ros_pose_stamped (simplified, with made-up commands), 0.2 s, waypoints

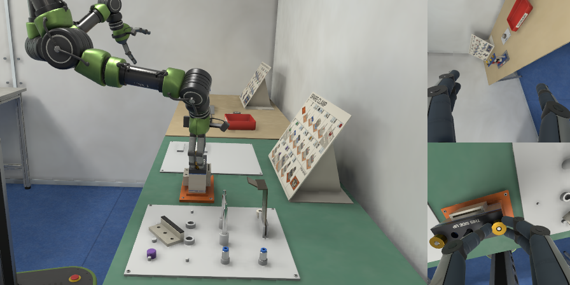R 553 -332 909, -2 -1 -100, -42 -91 2, 15, tips 0 -18 145, 12 13 146, -12 15 146. L 469 490 1189, 71 50 -50, -41 -28 -87, 126, tips 0 75 145, 12 -74 147, -12 -74 147. Base. Camera 297 -1367 1282, 27 92 -28, 96 -27 4
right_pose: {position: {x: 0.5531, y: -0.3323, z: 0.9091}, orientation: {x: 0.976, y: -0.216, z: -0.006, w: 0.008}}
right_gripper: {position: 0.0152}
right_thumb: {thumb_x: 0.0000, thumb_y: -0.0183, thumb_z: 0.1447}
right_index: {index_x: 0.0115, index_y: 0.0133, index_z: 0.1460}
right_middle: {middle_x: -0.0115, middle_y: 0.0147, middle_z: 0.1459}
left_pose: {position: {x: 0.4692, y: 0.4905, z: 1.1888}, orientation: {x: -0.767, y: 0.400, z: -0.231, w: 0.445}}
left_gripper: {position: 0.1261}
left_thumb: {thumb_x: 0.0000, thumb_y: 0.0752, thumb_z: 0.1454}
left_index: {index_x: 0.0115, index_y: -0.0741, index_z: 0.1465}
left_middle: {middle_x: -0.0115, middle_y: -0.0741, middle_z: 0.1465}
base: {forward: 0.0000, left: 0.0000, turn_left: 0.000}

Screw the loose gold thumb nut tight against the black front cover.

right_pose: {position: {x: 0.5519, y: -0.3324, z: 0.9103}, orientation: {x: 0.761, y: -0.649, z: 0.000, w: 0.003}}
right_gripper: {position: 0.0006}
right_thumb: {thumb_x: 0.0000, thumb_y: 0.0023, thumb_z: 0.1359}
right_index: {index_x: 0.0115, index_y: -0.0010, index_z: 0.1402}
right_middle: {middle_x: -0.0115, middle_y: 0.0001, middle_z: 0.1400}
left_pose: {position: {x: 0.4687, y: 0.4899, z: 1.1891}, orientation: {x: -0.767, y: 0.400, z: -0.232, w: 0.444}}
base: {forward: 0.0004, left: -0.0003, turn_left: 0.000}
